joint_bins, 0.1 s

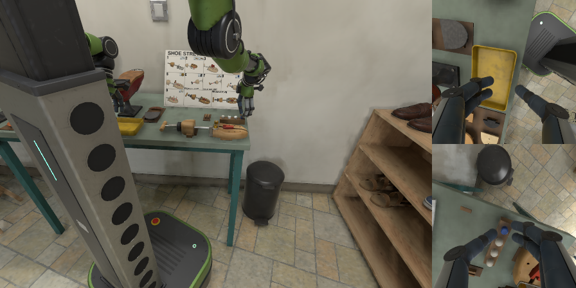R joints 1 8 65 40 -56 107, 531 -168 854, 0 0 -100, -58 -81 0, 22, tips 0 -20 144, 12 20 146, -12 20 146. L joints 10 -42 115 11 -101 20, 149 220 902, 15 8 -98, -85 -50 -17, 36, tips 0 27 145, 12 -25 146, -12 -26 146. Torso joints 833. Base. Camera -292 -503 1265, 72 42 -56, 52 -86 2

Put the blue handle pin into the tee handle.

128 129 126 129 129 127 33 128 131 127 128 126 127 128 126 127 128 128 128 128 128 128 72 128 128 128 128 128 128 128 128 128 128 128 128 128
